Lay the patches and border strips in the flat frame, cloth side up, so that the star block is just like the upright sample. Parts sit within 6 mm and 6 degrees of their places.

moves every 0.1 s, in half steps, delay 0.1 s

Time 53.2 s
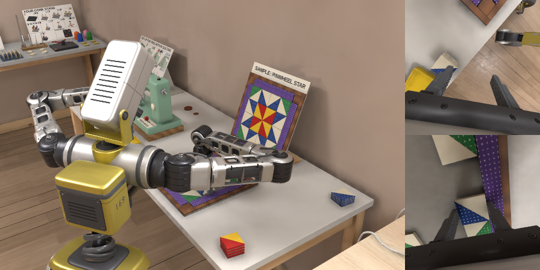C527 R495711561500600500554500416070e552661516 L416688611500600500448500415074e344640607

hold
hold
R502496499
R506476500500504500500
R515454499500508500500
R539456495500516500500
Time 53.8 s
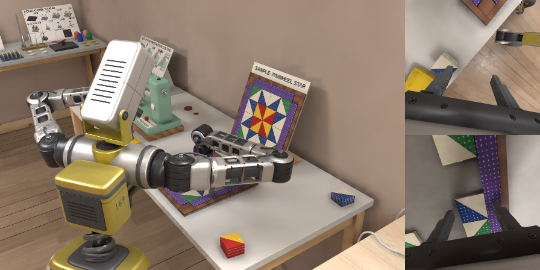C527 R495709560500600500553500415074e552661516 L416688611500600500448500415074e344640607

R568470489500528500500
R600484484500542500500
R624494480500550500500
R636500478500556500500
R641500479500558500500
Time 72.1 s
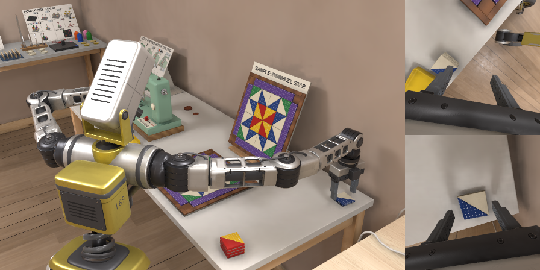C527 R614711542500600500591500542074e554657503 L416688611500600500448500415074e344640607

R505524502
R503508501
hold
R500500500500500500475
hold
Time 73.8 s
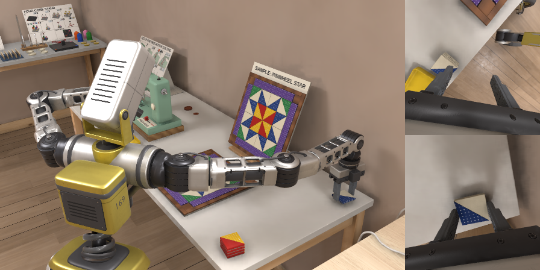C527 R615710543500600500591500541055e554657504 L416688611500600500448500415074e344640607

R458448506
R436464510
R412478514
R386490520
R373496530
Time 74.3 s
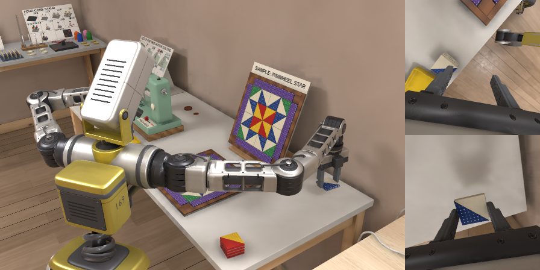C527 R597699545501600500591499541055e553654491 L416688611500600500448500415074e344640607

R367500538
R365502545501502502500
R367502550501518502500
R371502555501536502500
R376502562501558502500e509502556
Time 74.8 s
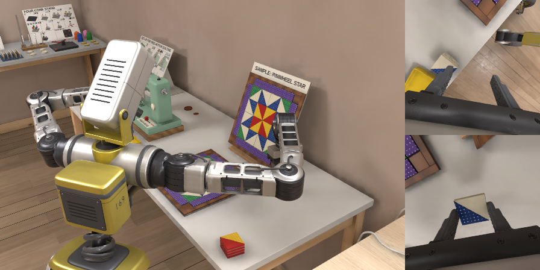C527 R561698557501600500595499532055e553654485 L416688611500600500448500415074e344640607

R381500567501576502500e509498575
R383502572501582502500
R385508578501586502500
R388514586501588502500
R394520590500586500500
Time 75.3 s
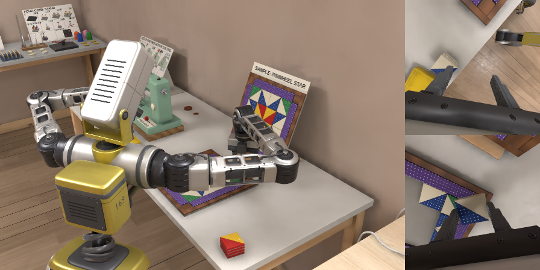C527 R529700577500600500592500460055e554655507 L416688611500600500448500415074e344640607

R407524585500576500500
R421526576502564499500
R439526562503544501500
R455522547503522501500
R474516530502510499500
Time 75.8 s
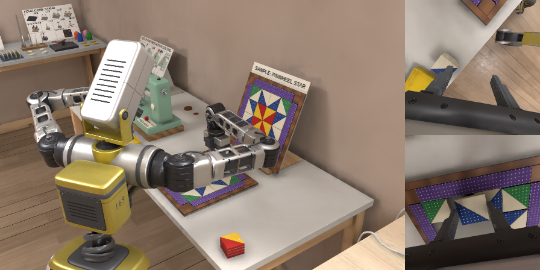C527 R506706597500600499555500417055e545659535 L416688611500600500448500415074e344640607

R490510514
R497504503
hold
R500500500
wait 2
R500508500
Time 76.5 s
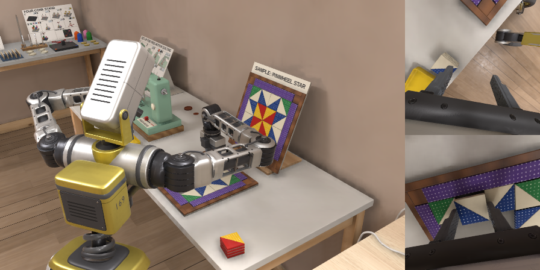C527 R504708600500600500553500415055e542660539 L416688611500600500448500415074e344640607

R498516501
R501514502
R503508501
hold
R500502500500500500519
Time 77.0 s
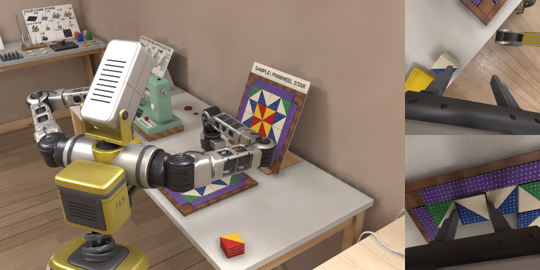C527 R504711600500600500553500415055e542662539 L416688611500600500448500415074e344640607

hold
hold
hold
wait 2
R501458497500498500500e504474499
R503420490500496500500
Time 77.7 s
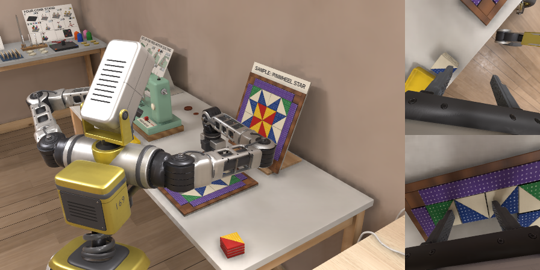C527 R504711600500600500553500415074e542662539 L416688611500600500448500415074e344640607

R507422477500490500500
R511448460498484501500
R516474448498480501500
R516492443500478500500
R514500455500482500500
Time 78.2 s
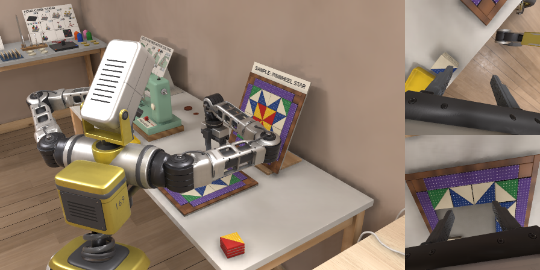C527 R507695590500600500564500424074e547654530 L416688611500600500448500415074e344640607

R508500474498490501500
R502500489498496501500
hold
hold
hold
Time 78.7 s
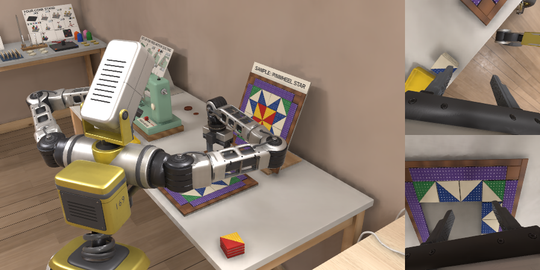C527 R508695585500600500570500428074e549654527 L416688611500600500448500415074e344640607

B499500496
B494500485
B487500469
R501500497 L501498497 B481501454
R503500497 B476501443
L502500499 B473502435
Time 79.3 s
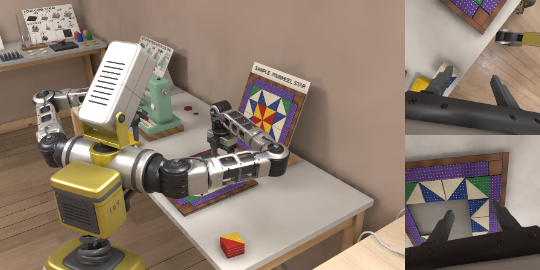C527 R513695573500600500563500422074e548654512 L423688607500600500440500420074e351640609

B472502432
B473502433
B475501439
B479501448
B484501461
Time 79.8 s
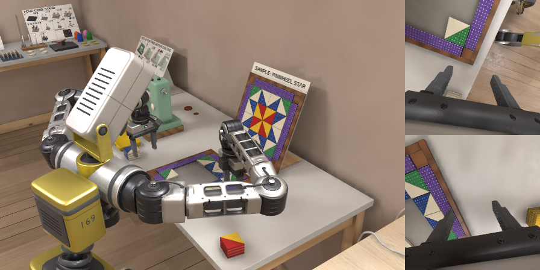C527 R519695532500600500540500408074e535654461 L442688589500600500421500439074e375640611

B490500476
R499500503 L499500503 B496500491
L499500503
hold
hold
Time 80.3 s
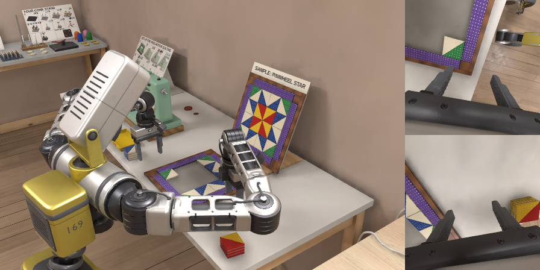C527 R518695523500600500534500406074e531654454 L445688585500600500417500443074e377640610

R500500500
hold
hold
R499500498 L499500503500498500500
R499500492 L493500511500490500500
R498500482 L485500524500478500500
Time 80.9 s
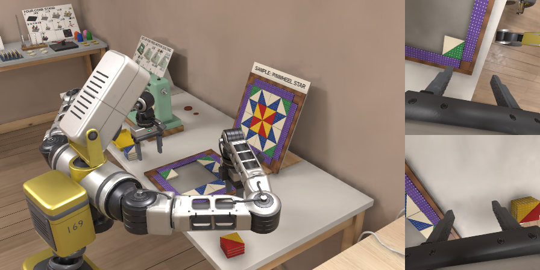C527 R518695523500600500534500406074e531654454 L445688585500600500418500443074e377640610

R494500466 L472500548500456500500
R493500449 L459500571500436500500
R490500429 L449500590500418500500
R487502415 L442502601500408500500
R487506409 L439512606500406500500
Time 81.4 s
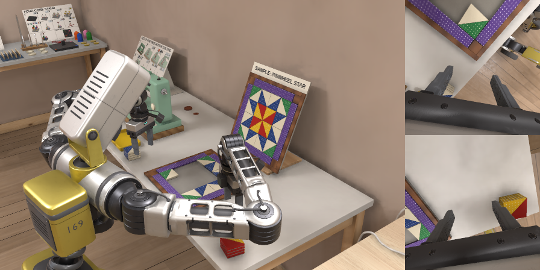C527 R517695512500600500534500406074e530655442 L436688601500600500455500411074e364643609

R488512411 L439526604501406502500
R488522424 L446548593501414502500e462514488
R492528441 L454562580500428500500
R494524460 L467552558502450499500
R496516476 L480536534503470501500
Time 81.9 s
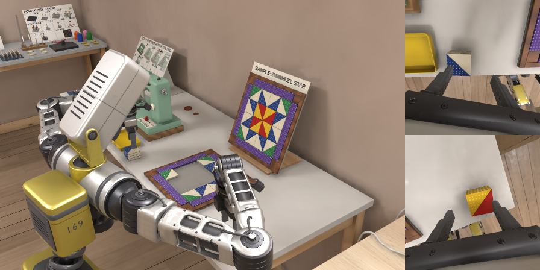C527 R514700489500600500534500406074e520654417 L419699629500600499540499409074e351648605

R500508487 L493518515503486501500
hold
R500500500
hold
L500502500
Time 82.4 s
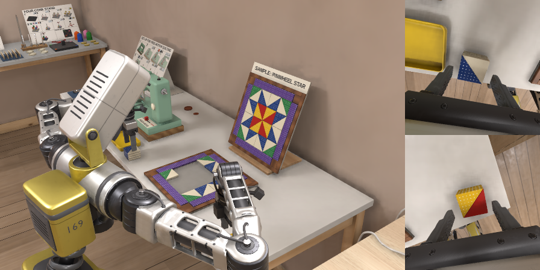C527 R513702486500600500534500406074e519654415 L417702632500600500549500413074e350649605

L503516501
L504528501
L504522501
hold
hold
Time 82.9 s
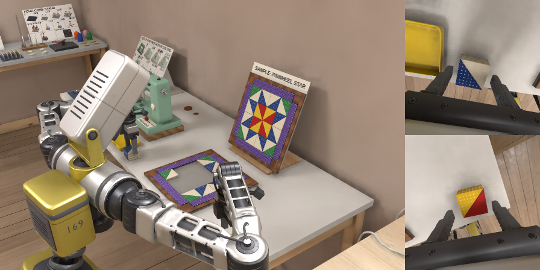C527 R513702486500600500534500406074e519654415 L418706632500600500549501413074e351650606

L500500500499500498475
hold
hold
hold
hold
L500500500500500500493
L500500500500500500504
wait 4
L503488497500504500500
